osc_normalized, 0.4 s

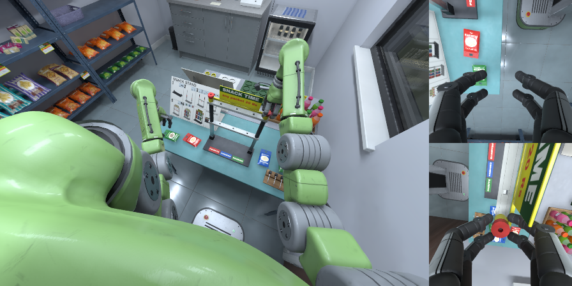R 617 -13 415, 0 0 -100, 98 17 -1, 23, tips 18 -19 146, 18 19 147, -18 20 146, -18 -19 147. L 405 463 288, 0 0 -100, -100 0 0, 45, tips 18 31 146, 18 -30 146, -18 -30 146, -18 30 146. Base. Camera 96 29 910, 47 21 -86, 40 -92 0

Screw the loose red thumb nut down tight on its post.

[-0.003, 0.001, 0.004, -0.001, 0.000, 0.033, 0.73, 0.000, 0.022, 0.000, 0.000, -0.027, 0.001, 0.000, -0.017, 0.000, 0.000, 0.026, 0.001, 0.000, 0.000, 0.000, 0.000, 0.000, 0.000, 0.28, 0.000, 0.000, 0.000, 0.000, 0.000, 0.000, 0.000, 0.000, 0.000, 0.000, 0.000, 0.000, 0.000, 0.000, 0.000]
